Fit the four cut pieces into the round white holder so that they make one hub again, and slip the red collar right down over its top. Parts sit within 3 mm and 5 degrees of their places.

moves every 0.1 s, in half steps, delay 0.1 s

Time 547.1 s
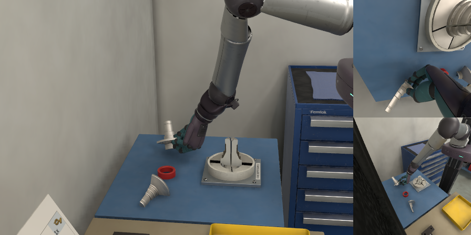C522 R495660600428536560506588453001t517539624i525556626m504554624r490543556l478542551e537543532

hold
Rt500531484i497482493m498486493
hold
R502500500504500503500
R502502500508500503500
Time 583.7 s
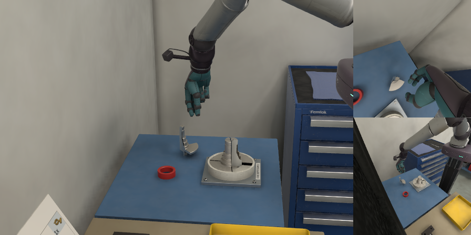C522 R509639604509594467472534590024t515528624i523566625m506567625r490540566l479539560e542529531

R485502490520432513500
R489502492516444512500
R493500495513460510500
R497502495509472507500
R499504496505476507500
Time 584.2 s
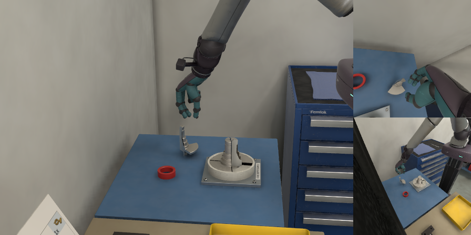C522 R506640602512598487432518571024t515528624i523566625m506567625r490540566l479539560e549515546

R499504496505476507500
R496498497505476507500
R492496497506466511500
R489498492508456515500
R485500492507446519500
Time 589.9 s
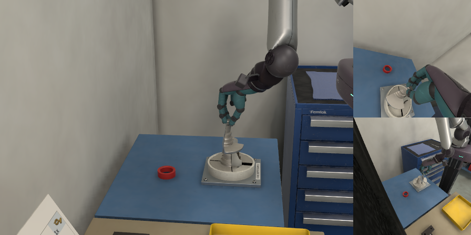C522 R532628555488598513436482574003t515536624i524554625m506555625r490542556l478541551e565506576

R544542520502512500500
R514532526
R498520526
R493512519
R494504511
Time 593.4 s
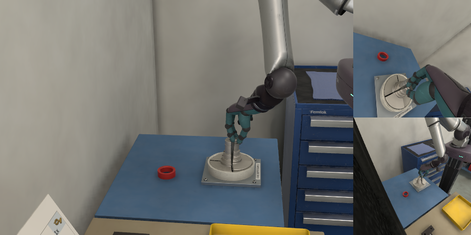C522 R536644564495599512440487579003t515536624i524554625m507555625r490543556l478541551e557521582

R502502500
R502500500500502500500
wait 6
R502502500t500507498i499497499m499496498
Rt500499500i500499500m500499500
Rt500498500i500502500m500502500
Rt500497500i500504500m501504500
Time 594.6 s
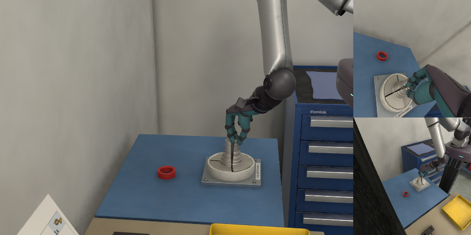C522 R536645564495599512441487580004t515535624i524554625m506555625r490543556l478541551e556522582

hold
R502500500t500499500
Rt500501500m500503501
R502500498
R502498498i500502501m500503502
R504496499i501503501
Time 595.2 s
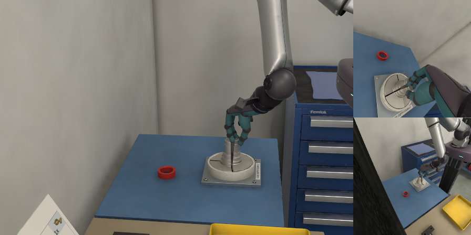C522 R537645564495599512441487580009t515534624i524556625m507558624r490543556l478541551e556522582

R500488498500502500500m500503502e508492503
R494478497500504500500e512482502
R474470500498516500500t500489500i500514499m500515500r500498503l500499503e516474498
R447468504496530499500t500477500i500522500m500520499r500499503e515474494
R416472508494546499500t500473500i500526500m500522499r500498506l501498506e505488495
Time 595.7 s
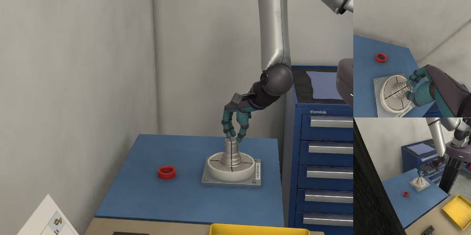C522 R534641564496599512446488583025t515528624i525566625m507569626r490542558l478541552e558519581

R391478511492558499500i499518500m500516499r500499504l500499504e491506495
R377486511490566499500l500500502e475530494
R371496512490568501500i499503500r500500502l500500502e463552493
R373512512490568503500l501499502
R379530513490566503500r500500502l501499502
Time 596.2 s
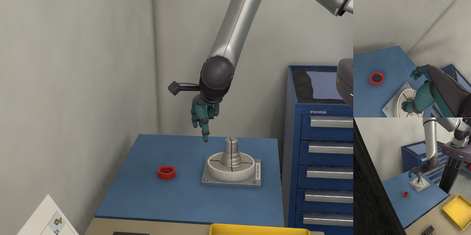C522 R509638566501600506488494599070t515504624i524589625m507589625r490541563l478539558e555522580

R391548513492560503500r500500502
R409566511493550503500l500500501
R434570509495536503500
R459562506497524504500
R477540503
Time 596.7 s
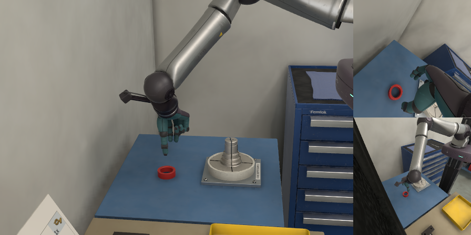C522 R488650568501600500527500596070t515504624i524589625m507589625r490541565l479539559e544543575

R492520503
R498504500500502502500
R502500500
hold
hold
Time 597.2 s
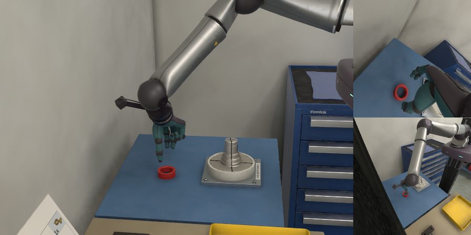C522 R486654568500600500531500595070t515504624i524589625m507589625r490541565l479539560e542548574

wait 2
R502506500t500504500i500499500m499498500
R502516500t500509500i499496500m499496500r500500499l500501498
R502530500t500504500i500498500m500498500r500499500l500501500
R502540502t500498500m500500501r500499501
R502546502
R504548503m500501500
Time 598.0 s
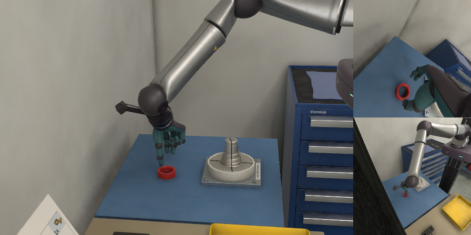C522 R486659568500600500531500595063t515509624i524587625m506587625r490540566l478539559e541552573

R502542502
R502536500t500506500i500495500m500495500
R502526500t500506500
R502518500t500506500i500495500m500495500
R502508500t500505500i500495500m500495500
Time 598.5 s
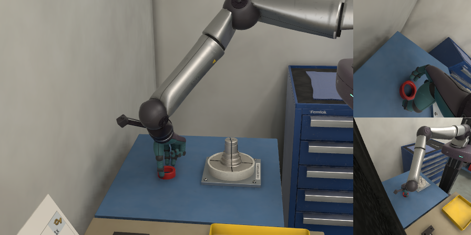C522 R486668568500600500531500595058t515511624i524583625m506583625r490540566l478540559e540558572

Rt500504500i500495500m500495500
Rt500504500i500495500m500495500
Rt500499500i500495500m500495500
Rt500501500i500499500m500499500
Rt500509499i499497499m500497499r500501499l501500499
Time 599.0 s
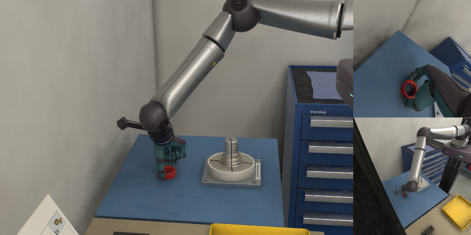C522 R486669568500600500531500595048t515514624i524577626m506577626r490540566l478540559e540559571

Rt501518498i499494499m500494498r500500497l501500497
Rt501522496i499491498m500491497
Rt501520497i499491499r500500497l500500497
Rt501521496i499489498m500489497r500500497
Rr500500497l500500498
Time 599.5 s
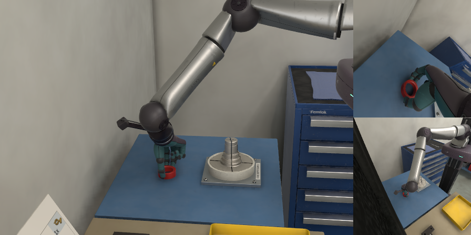C522 R486669568500600500531500595045t515517624i524576625m506577625r490540563l479540556e540559571

R502496500r500500497l501501498
R502490500
R504478501t502521496r500501497l500501498
R506452501502500500500
R512426500
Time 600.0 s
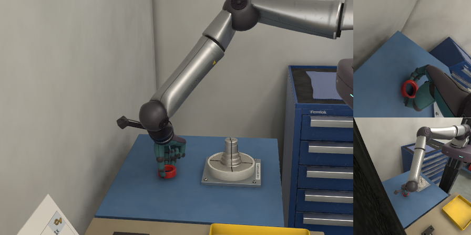C522 R486668568500600500531500595045t515517624i524576625m506577625r491540559l479541553e540558572

R522400499r499501499l500501498
R536386501
R558384502
R578394503r500501499
R601418502
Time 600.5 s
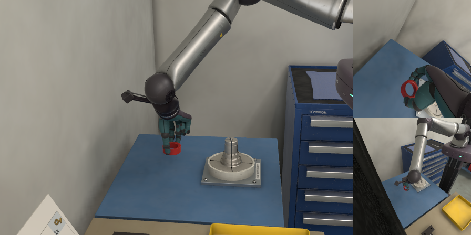C522 R492648568500600501531500595045t515517624i524576625m506577625r490541557l478542551e545541576

R617444503e557424541
R631474501
R635494501
R627510502
R611516502
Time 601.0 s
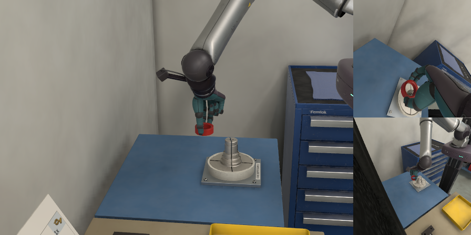C522 R517636569499600501531500595045t515517624i524576625m506577625r490542556l478542551e557524584

R579518501
R548514501
R522508501
hold
hold
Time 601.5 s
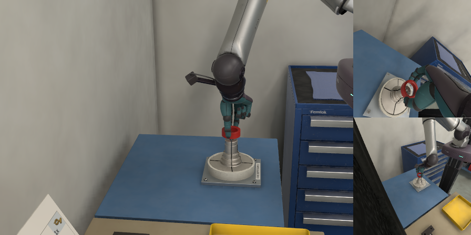C522 R533640569500600501531499595045t515517624i524576625m506577625r490542556l478542551e560521586

hold
hold
Rt503521496i499490499r500501500
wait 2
R502500500
R502502500
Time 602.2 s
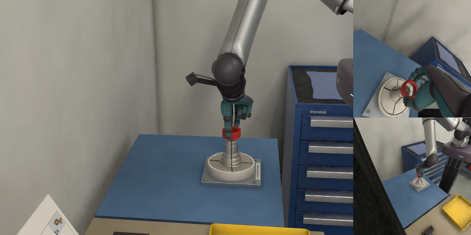C522 R533640569500600501531499595045t516516624i524576626m506577625r490543556l478542551e560521586

R502504500498500502500
R502508500496500501500
R502510500
R502512498498500502500
R500512498498500502500
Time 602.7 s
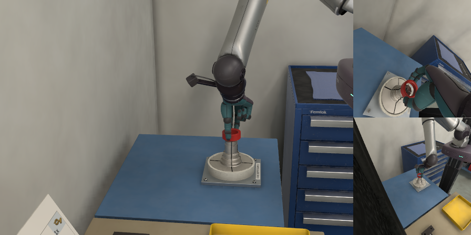C522 R533641569499600499531501595045t516516624i524576626m506577625r490543556l478542551e560522587

R502512498
R502512500
R502512500
R502512500
R502512500
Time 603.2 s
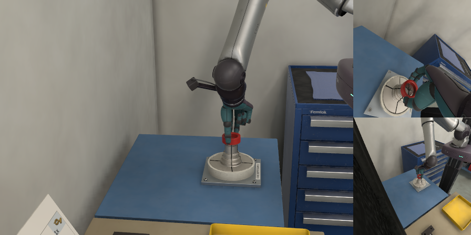C522 R533644569499600498531502595045t516516624i524576626m506577625r490543556l478542551e559524588

R502512500
R502512500
R502512500
R502512500
R502512500
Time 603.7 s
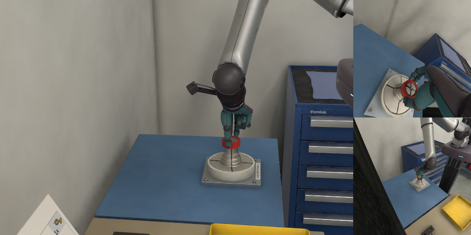C522 R533647569499600498531502595045t516516624i524576626m506577625r490543556l478542551e558526587

R502512500
R502512500
R502512500
R502512500e495516505
R502512500
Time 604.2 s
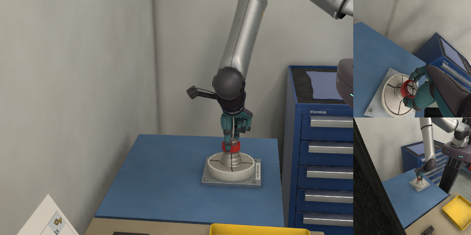C522 R533650569499600498531502595045t516516624i524576626m506577625r490543556l478542551e556528587

R502512500t501521496m499490498
R502512500
R502510498
R502506498
R502506498
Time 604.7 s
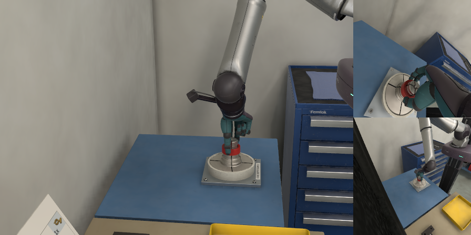C522 R533652569499600498531502595045t516516624i524576626m506576625r490543556l478542551e555531588

R502498500
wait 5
R502500498t500513498i499494499m500494499
Rt500502500i500499500m500499500
Rt500498500i500502500m500502500
Rt500496500i500504500m500504500
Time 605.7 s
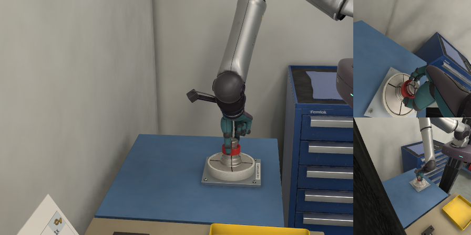C522 R533652569499600498531502595047t515515624i524577626m506577626r490543556l478542551e555531588

Rt500493500i500508500m500507500r500499501l500499501
Rr500498504
Rt500497500i500503500l501498505
Rm501501500r500499507l500499504
Rt500501500l501498504
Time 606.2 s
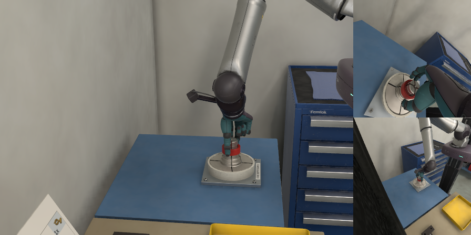C522 R533652569499600498531502595061t515509625i524584626m506584625r490541560l479540554e555531588

Rr500500504l500499504
Rr500500502l500500504
R502498500l500500502
R502494500r500500501
R502486500
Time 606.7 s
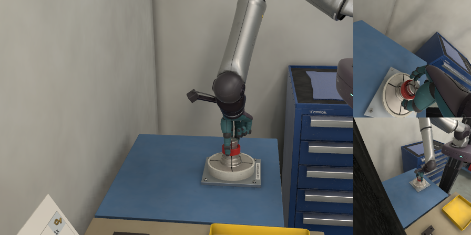C522 R533652569499600498531502595060t515509624i524584626m507584625r490540565l478539559e555531588

R502472500
R504456501
R508440499
R519426497
R529420492
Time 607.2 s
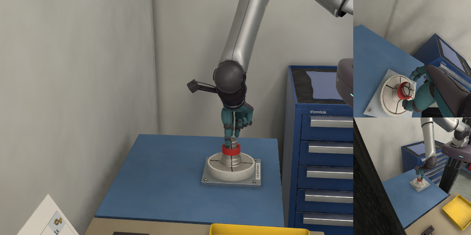C522 R533644568499600498531502595060t515509625i524584626m507584625r490540566l479539559e558525588

R542420490
R546428488e549442499
R540444490
R529464492
R515482496
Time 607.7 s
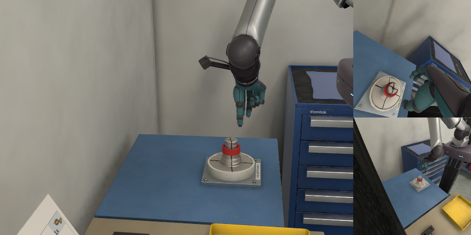C522 R541629566498600498531502595060t515509625i524584626m507584625r490540566l479539559e568511587

hold
hold
hold
hold
hold
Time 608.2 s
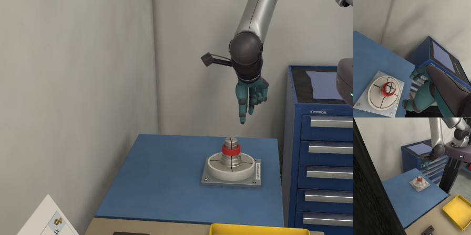C522 R542627566499600498531502595060t515509625i524584626m507584625r490540566l479539559e570509587

hold
hold
hold
hold
hold
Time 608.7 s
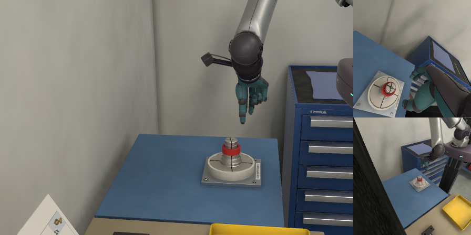C522 R542627566499600498531502595060t515509625i524584626m507584625r490540566l479539559e570509587

done
